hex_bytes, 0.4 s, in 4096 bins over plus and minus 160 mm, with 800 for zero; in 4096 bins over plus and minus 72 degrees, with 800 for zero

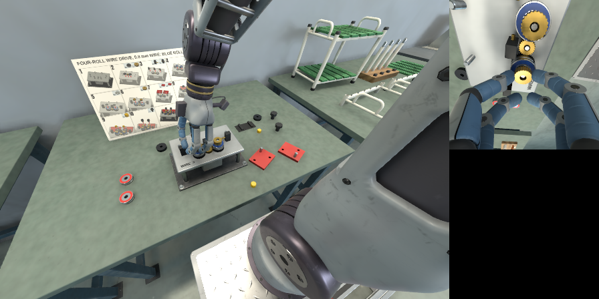R -91 313 297, -22 96 -16, 59 0 -81, 21, tips 18 -19 147, 18 18 147, -18 11 145, -18 -11 145. Base. Head -24 48. Camera 443, 0 74 67, 100 0 0

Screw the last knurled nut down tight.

80C7F480281D7F685EF457FC7E98078008037F28007E87EF8008187EF800800800800800
